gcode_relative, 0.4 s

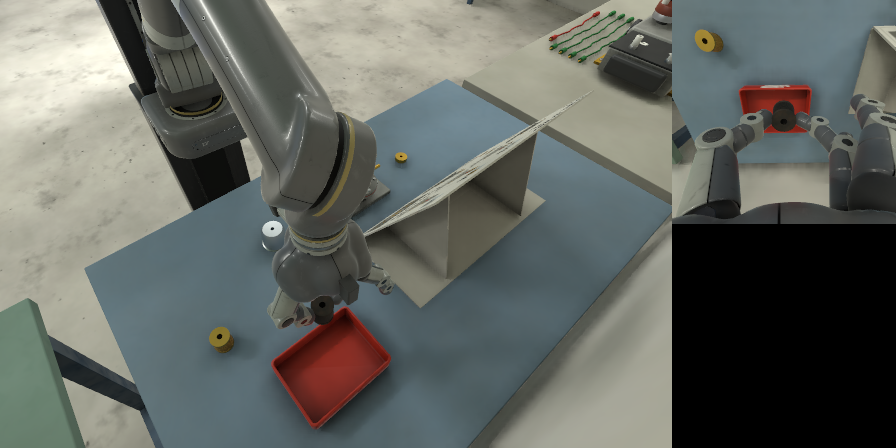R 688 -51 147, -1 0 -100, 0 100 0, 29, tips 0 -27 176, 30 95 176, 0 25 178, -30 95 176. Camera 878 -164 631, -49 35 -80, 57 82 1

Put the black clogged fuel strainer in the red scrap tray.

G91 G1 X35.0 Y-2.1 Z-49.0 A0.0 B0.0 C0.0 S13.8
